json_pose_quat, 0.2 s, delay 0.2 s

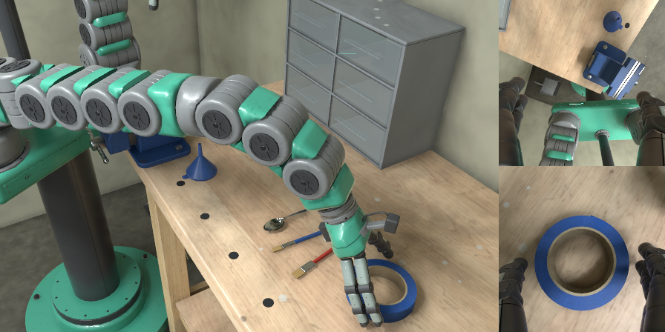R 986 -145 29, 52 7 -85, 14 -99 0, 126, tips 0 -75 146, 12 74 147, -12 74 147. L 426 95 343, 0 0 -100, -11 -99 0, 126, tips 0 75 145, 12 -74 147, -12 -74 147. Camera 1079 -703 664, -42 68 -60, 85 52 0
{"right": {"position": [0.986, -0.145, 0.029], "rotation": [0.020, -0.959, -0.068, -0.273], "gripper": 0.126, "thumb": [0.000, -0.075, 0.146], "index": [0.012, 0.074, 0.147], "middle": [-0.012, 0.074, 0.147]}, "left": {"position": [0.426, 0.095, 0.343], "rotation": [0.000, -0.999, 0.055, 0.000], "gripper": 0.126, "thumb": [0.000, 0.075, 0.145], "index": [0.012, -0.074, 0.147], "middle": [-0.012, -0.074, 0.147]}}

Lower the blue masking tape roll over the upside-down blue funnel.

{"right": {"position": [0.987, -0.145, 0.022], "rotation": [0.020, -0.959, -0.068, -0.276]}}
